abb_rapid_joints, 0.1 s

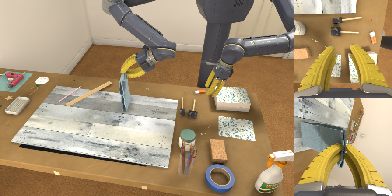R joints 91 71 -121 119 116 -157 127, 388 -630 976, -15 -84 -52, -5 -52 85, 3. L joints 72 -2 -91 86 102 -88 10, 486 -209 889, -7 -25 -97, -97 24 0, 42. Camera 1334 -636 1607, -76 10 -65, 14 99 -1
T_ROB_R: MoveAbsJ [91.1,71.4,-121.0,119.1,115.9,-157.4,126.8], vmax, fine, tool0;
T_ROB_R: g_MoveTo 3.0;
T_ROB_L: MoveAbsJ [71.9,-1.6,-90.7,86.2,102.2,-88.2,9.6], vmax, fine, tool0;
T_ROB_L: g_MoveTo 41.5;

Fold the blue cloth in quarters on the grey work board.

T_ROB_R: MoveAbsJ [85.8,77.8,-111.4,124.5,106.1,-148.6,110.2], vmax, fine, tool0;
T_ROB_R: g_MoveTo 0.0;
T_ROB_L: MoveAbsJ [71.9,-1.6,-90.7,86.3,102.2,-88.2,9.6], vmax, fine, tool0;
T_ROB_L: g_MoveTo 40.3;
